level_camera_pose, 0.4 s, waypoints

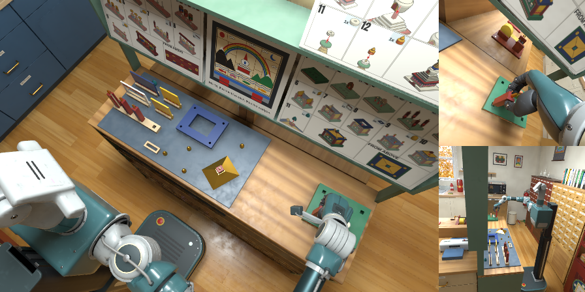R 278 881 149, 0 100 2, 55 -1 84, 15, tips 15 31 124, 24 60 125, 6 61 125, -10 43 55, -22 42 50. Base. Camera 1027, -4 92 39, 100 5 0
R569720287500600502555499584015t500500500i500500500m500500500r500500500l500500500 B500500500

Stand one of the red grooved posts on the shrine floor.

R570721287500600502558498581000t502514496i498491497m500494498
